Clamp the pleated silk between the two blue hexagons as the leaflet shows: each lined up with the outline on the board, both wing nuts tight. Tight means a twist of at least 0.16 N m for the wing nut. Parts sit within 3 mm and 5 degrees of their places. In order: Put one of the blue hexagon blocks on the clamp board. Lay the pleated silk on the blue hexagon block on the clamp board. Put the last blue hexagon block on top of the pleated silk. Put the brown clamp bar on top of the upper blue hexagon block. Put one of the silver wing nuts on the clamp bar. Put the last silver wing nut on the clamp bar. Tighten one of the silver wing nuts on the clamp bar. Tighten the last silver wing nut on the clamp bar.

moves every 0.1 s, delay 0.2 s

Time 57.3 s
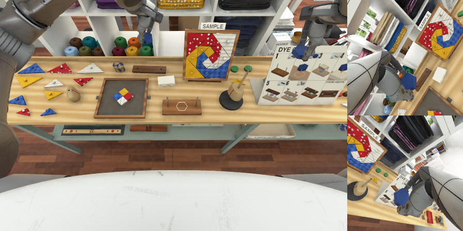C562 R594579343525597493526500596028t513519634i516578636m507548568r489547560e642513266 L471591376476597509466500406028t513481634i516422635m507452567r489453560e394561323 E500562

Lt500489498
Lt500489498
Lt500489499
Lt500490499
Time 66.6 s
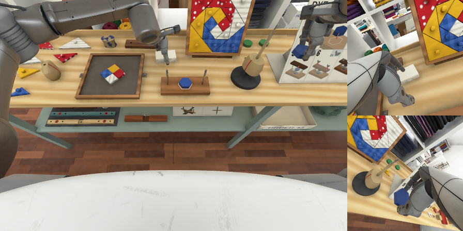C562 R594579343524597493526500596028t513519634i516578636m507548568r489547560e641513266 L488617384529596504513500401050t511495634i516403636m507453580r489457571e397558325 E500562

L481513513502500490500
L491509506501500494500
hold
hold
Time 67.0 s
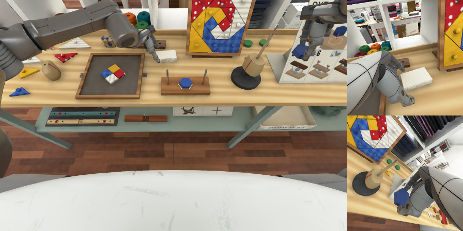C562 R594579343524597493526500596028t513519634i516578636m507548568r489547560e641513265 L478623392546589506513500401050t511495634i516403636m507453580r489457571e385566317 E500562

L500499499
L500499500
L505503505
L513507512501501500500
L518511515501502500500
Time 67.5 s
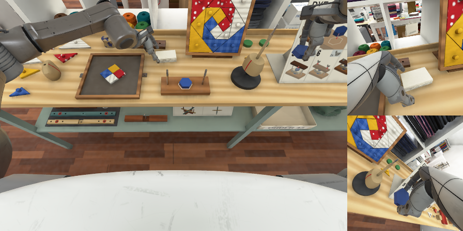C562 R594579343524597493526500596028t513519634i516578636m507548568r489547560e641513266 L478623392547588506513500401050t511495634i516403636m507453580r489457571e385566317 E500562

L518513515
L514515510
L510514504
L505509500
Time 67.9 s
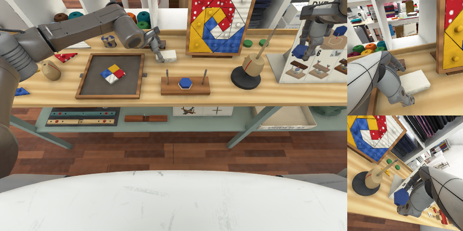C563 R594579343524597493526500596028t513519634i516578636m507548568r489547560e641513266 L484627398547588505511500401050t511495634i516403636m507453580r489457571e392569320 E500562

L501503499
hold
hold
Lt500496500i500503500
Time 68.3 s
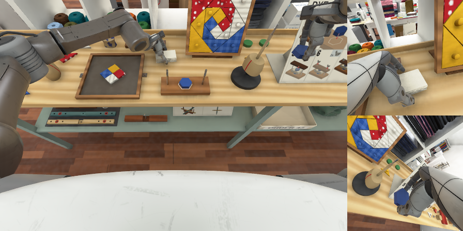C562 R594579343524597493526500596028t513519634i516578636m507548568r489547560e641513265 L487631399547588505511500401050t511495634i516403636m507453580r489457571e395571321 E500562

Lt501493500i500507500
Lt501490500i500510500
Rt503510498 Lt501490500i500511500
Lt501490500i500511500
Lt500501500i501501500
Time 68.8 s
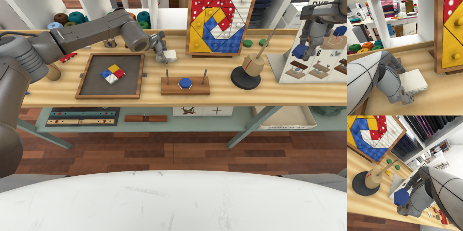C562 R594579343524597493526500596028t513519634i516578636m507548568r489547560e641513265 L487631399547588506511500401041t512488634i516410636m507453580r489457571e395571321 E500562

Lt500498499i501504499m500500499r500500499
Lt500493499i501509499m500500497r500500497
Lt500489499i500511499
Lt500490499m500500497r500500497
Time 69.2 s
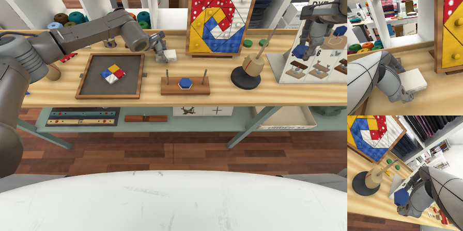C562 R594579343524597493526500596028t513519634i516578636m507548568r489547560e641513265 L487631399547588506511500401036t513486634i516414636m507453580r489457571e395571321 E500562

Lt501487499i501511499m500500497r500500497
Lt501487499m500500497r500500497
Lt501487499m500500497r500500497
Lt501488499i501512498m500500497r500499497
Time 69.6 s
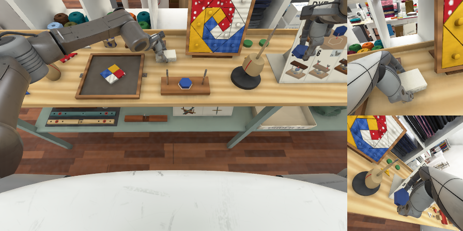C563 R594579343524597493526500596028t513519634i516578636m507548568r489547560e641513265 L487631399547588506511500401035t513485634i516416636m507453576r489457567e395571321 E500562

L499498499t501488499m500500497r500499497
Rt503510499 L498489498500501500500t501488499m500500497r500499497
L497476495t501488499m500500497r500499498
L494464485t501488499m500499497r500499498
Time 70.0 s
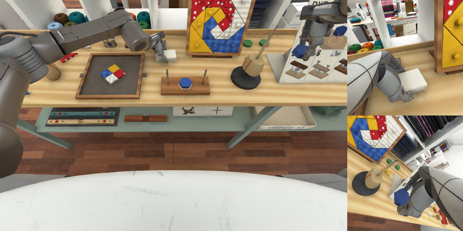C563 R594579343524597493526500596028t513519634i516578636m507548568r489547560e641513265 L487631399547588506511500401035t513485634i516416635m507453572r489456563e395571321 E500562

L491459472500501499500t501488499r500499499
L496459462500503499500t501488499r500498499
Rt503510499 L504463458t501488499i501511499
Rt503510499 L514467457499503501500t501487499
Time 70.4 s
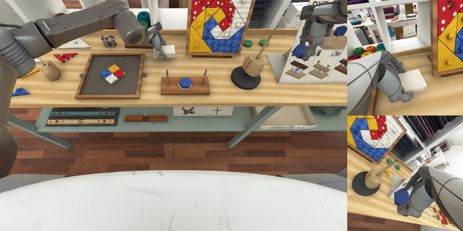C563 R594579343524597493526500596028t513519634i516578636m507548568r489547560e641513265 L485617392547588506510501400035t513485634i516416635m507452568r489454561e387562319 E500562

Rt503510499 L521469457499503501500t501487499
Rt503510499 L528473458499504500500t501488499
Rt503510499 L532476458499504500500t501488499
Rt503510499 L535483458499503500500t501488499
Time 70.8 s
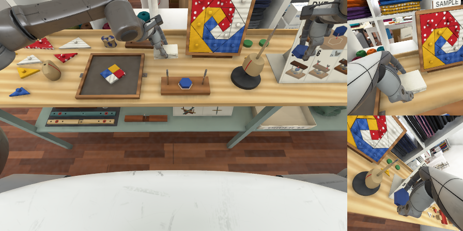C562 R594579343524597493526500596028t513519634i516578636m507548568r489547560e641513266 L490605377547588504507501400035t513485634i516415635m507452568r489453560e385557319 E500562

Rt503510499 L536491458499503500500t501488499
Rt503510499 L529510464t501488499
Rt503510499 L519527472500502500500t501488498
Rt503510499 L508532484t501488498
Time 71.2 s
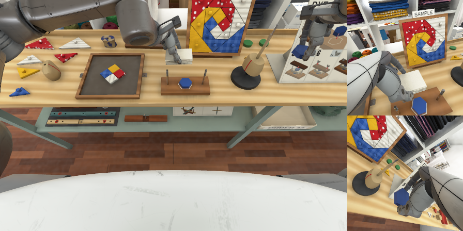C562 R594579343524597493526500596028t513519634i516578636m507548568r489547560e641513266 L505598358547588501502500400035t513485634i516415635m507452568r489453560e395556325 E500562

Rt503510499 L501527492t501488499
Rt503510499 L499515497t501488499
Rt503510499 Lt501488499
Rt503510499 Lt501488499
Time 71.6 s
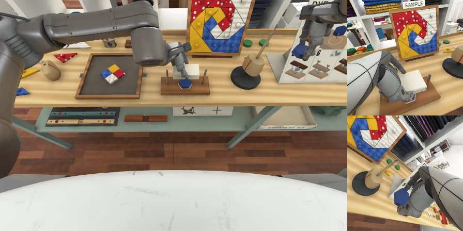C562 R594579343524597493526500596028t513519634i516578636m507548568r489547560e641513266 L509609353547588501501501400035t513484634i516415635m507452568r489453560e397562325 E500562

Rt503510499
Rt503510499
Rt503510499 L499505499500498502500
Rt503510499 L500512499501497505500
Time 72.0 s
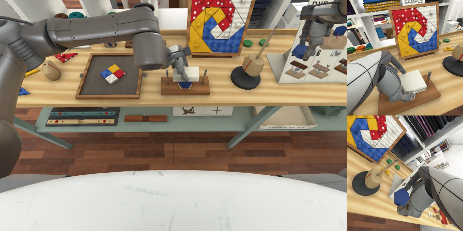C562 R594579343524597493526500596028t513519634i516578636m507548568r489547560e641513266 L509611352547588501501500400035t513485634i516415635m507452568r489453560e397564325 E500562

Rt503510499 L501516499501496505500
Rt503510499 L501515500501497504500
Rt503510499 L500514499
Rt503510499 L499512499
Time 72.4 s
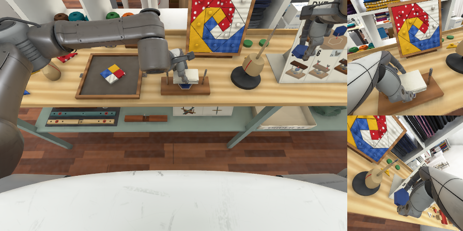C562 R594579343524597493526500596028t513519634i516578636m507548568r489547560e641513266 L509616353542590503505501400035t513485634i516415635m507452568r489453560e402566326 E500562

Rt503510499 L499508498
Rt504510499 Lt501490499i501510499
Rt504510499 Lt500496500i500504500
Rt504510499 Lt500501500i500499500
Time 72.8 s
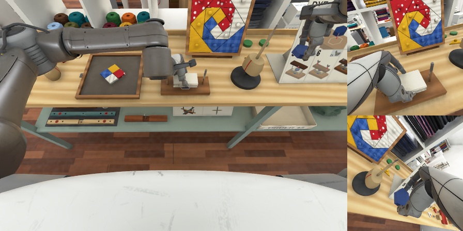C562 R594579343524597493526500596028t513519634i516578636m507548568r489547560e641513266 L509621353541591504506502400035t513484634i516415635m507452568r489453560e402568326 E500562

Rt504510499
Rt504510499 Lt500501500
Rt504510499 Lt500501500i500499500
Rt504510499 Lt500502500i500498500
Rt504510499 Lt499506500i500493500m500501502r500501502
Rt504510499 Lm500501506r500503506
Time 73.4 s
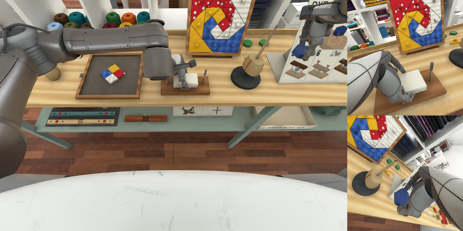C562 R594579343524597493526500596028t513519634i516578636m507548568r489547560e641513266 L509621353541591504506502400038t512487634i516413636m507452568r489453560e402568326 E500562

Rt504510499 Lm500502508r500503507
Rt504510499 Lt500501500m500501508r500502507
Rt504510499 Lm500500506r500501505
Rt504510499
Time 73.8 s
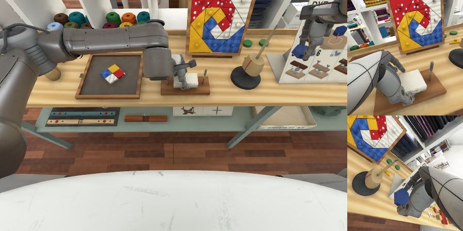C562 R594579343524597493526500596028t513519634i516578636m507548568r489547560e641513266 L509621353541591504506502400046t512492634i516407635m507454576r489456568e402568326 E500562

Rt504510499 Lr500500502
Rt504510499 Lm500500501
Rt504510499
R492494493500498500500t504510499 L500490501500499500500
R484489485500496500500t504510499 L500478504
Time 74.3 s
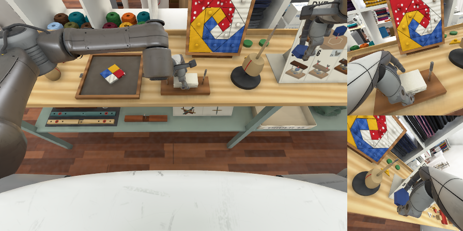C562 R594579343524597493526500596028t513519634i516578636m507548568r489547560e641513266 L509621353541591504506502400046t512492634i516407635m507453580r489457571e402568326 E500562

R470488482500494500500t504510499 L499472517501498500500
R457492485500493500500t504510499 L496473532502497499500
R448498494500493500500t504510499 L487481543502496498500
R445503501500494500500t504510499 L477488547502496498500
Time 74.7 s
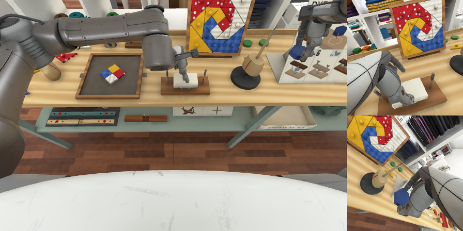C562 R585576338525597495520500598028t513519634i516578636m507548568r489547560e640511266 L509613358541591505508502400046t512492634i516407635m507453580r489457571e403564327 E500562

R445507506500495500500t504510499e469493554 L470495546501497499500
R446508508500495500500t504510499 L466499544
R448509509500496500500t504510499 L464502541501499501500
R448511511500496500500t504510499i500489498 L463503540
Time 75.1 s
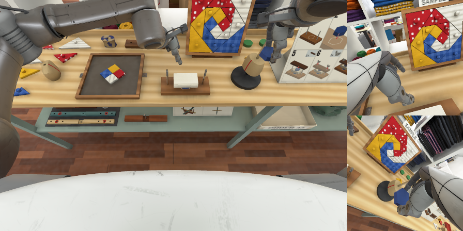C563 R561578339525597498511499599028t513519634i516578636m507548568r489547560e627508290 L499609379542590508512503401046t512492634i516407635m507453580r489457571e396559325 E500562

R449512512t504510499 L462505540500500502500
R449513514501497501500t504510499 L462506540500501503500
R451515514501497501500t504509499 L462507540500502505500
R452518514t504509499e453510535 L463507539500503506500
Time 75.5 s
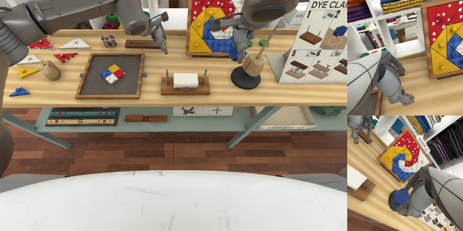C563 R543582344526597498508500600028t513519634i515578635m507548568r489547560e614509305 L486611394540591508512503401046t512492634i516407635m507453580r489457571e392557323 E500562

R454522513501498500500t504510499 L465507540499504507500
R457526512501498500500t504510499 L466507541499504507500
R464532509501498501500t504510499 L471508542499505508500
R473537506t504509499 L475508541499506510500
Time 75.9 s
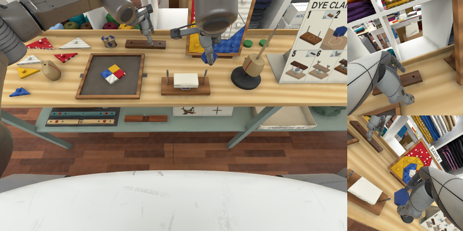C563 R524591350526597500504499600028t513519634i515578635m507548568r489547560e595513320 L471614410532595504507502400046t512492634i516407635m507453580r489457571e392557322 E500562

R484533503t504509499 L485508532499506510500
R492525501500499501500t503510499 L493507521499504508500
R497513499t503510499i502490498 L499505509500502505500
R500505498t503510499 L501501501501501502500
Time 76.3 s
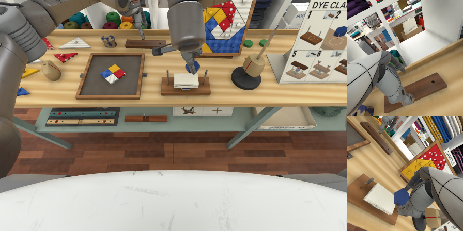C563 R513605352525597500503499600028t513519634i515578635m507548568r489547560e581522328 L461619425520598499498500400046t512492634i516407635m507453580r489457571e402558326 E500562

Rt503510499
Rt503510499 L501499498
Rt503510499
Rt503510499
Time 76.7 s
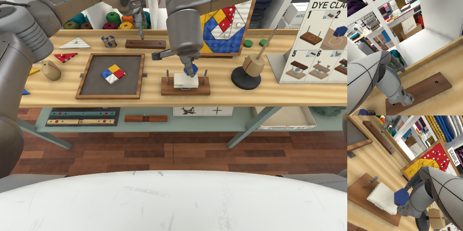C563 R513607352525597500503499600028t513519634i516578635m507548568r489547560e580525329 L460619427517599499497500400046t512492634i516407635m507453580r489457571e405559328 E500562

L502499499
R501499500 L503498498
hold
R501499499
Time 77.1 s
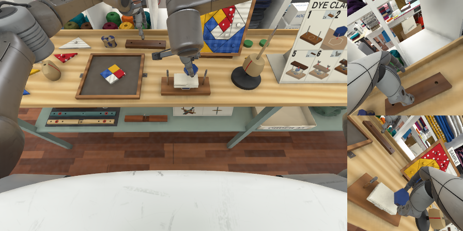C563 R513607353525597500502499600028t513519634i516578635m507548568r489547560e580525329 L461620427517598499497500400046t512492634i516407635m507453580r489457571e406559328 E500562

hold
hold
R496508499501499501500
R492517499
R491520498501499501500
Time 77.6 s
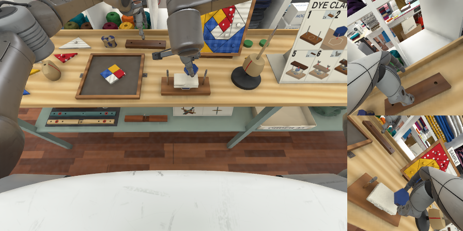C563 R512608353524597501502499600028t513519634i516578635m507548568r489547560e580526329 L461619427517599500497500400046t512492634i516407635m507453580r489457571e406559328 E500562

R493517498
R496514498
R499512498
R500507498
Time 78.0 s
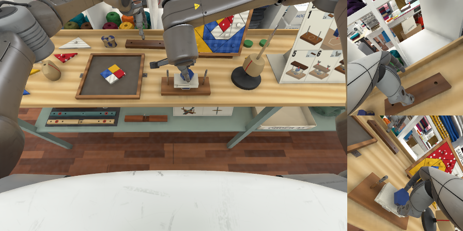C563 R509616353524597501501498600028t513519634i516578635m507548568r489547560e576531331 L461620427517598499497500400046t512492634i516407635m507453580r489457571e406559328 E500562

Rt502507499i501492498
Rt501502500i500497500
Rt500499500i500501500
hold
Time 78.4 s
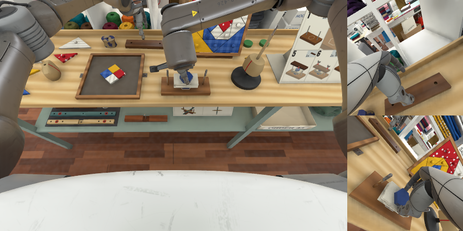C563 R509618353524597502501498600029t513518634i516578635m507548568r489547560e576532331 L461620427517599500497500400046t512492634i516407635m507453580r489457571e406559328 E500562

Rt500499500i500501500
Rt500499500i500501500
Rt499497500i500503500
Rt499494500i500508500m500499504r500499503
Rt499495500i500508500m500499507r500499505
Rt500498500m500498508r500499506
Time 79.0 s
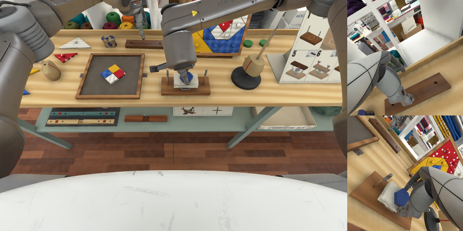C563 R509618353524597502501498600035t513514634i516583636m507548569r489546561e576532331 L461620427517599499497500400046t512492634i516407635m507453580r489457571e406559328 E500562

Rt500501500m500500507r500499506
Rm500500505r500499505
Rr500498504
Rm500500502
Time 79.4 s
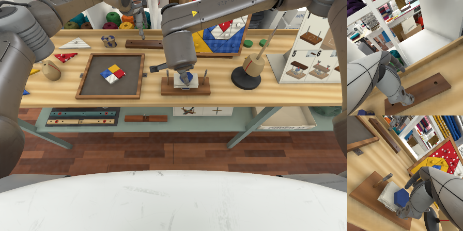C563 R509618353524597502501498600039t512512634i516588635m507547578r489545569e576532331 L461620427517599499497500400046t512492634i516407635m507453580r489457571e406559328 E500562

hold
Rr500500501
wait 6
Li500499500m500500501
Lt499504501i502494501m499499513r500501505
Lt498511501i505488501m499487535r499498528
Lt498515499i506485499m499456549r498477552
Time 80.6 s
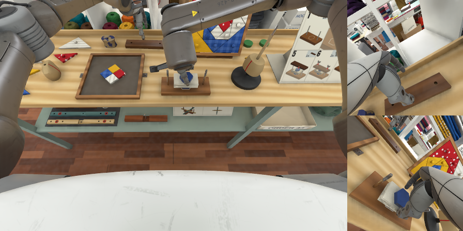C563 R509618353524597502501498600038t512513634i516588635m507547580r489543571e576532331 L461620427517599499497500400046t512492634i516406635m507453580r489457571e406559328 E500562

Lt498513498i506489499m501443540r497438552
Li504493499m501455518r499439530
Lm501473502r502456506
Lm500488499r502482498
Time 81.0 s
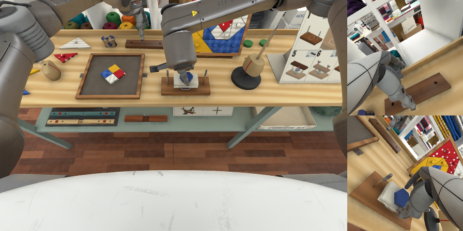C563 R509618353524597502501498600038t512513634i516588635m507547580r489543571e576532331 L461620427517599499497500400095t509509633i523389635m506405635r487417632e406559328 E500562

Lr501492499
L501502497t501495501i500502500m500505500r500504500
L500508493t501493501i500503500m500505500r500505500
R500500499 L500513490t501491500i500505499m500508500r500507500
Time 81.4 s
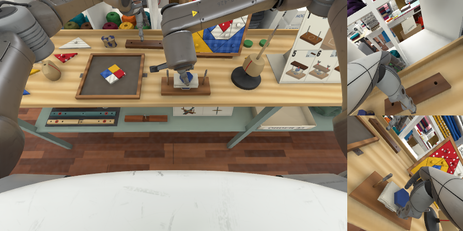C563 R509618353524597502501498600038t512513634i516588635m507547580r489543571e576532331 L461620427517599499497500400104t509510633i525389635m506388635r489388631e406559328 E500562

L500515489500501500500t502491500i500505499m500508500r500507500
L500515490t502490500m500510500r500510500
L500515492t501495500i501506499m500510500r500511500
L501515494t501495500i501508500m500505500r500504500
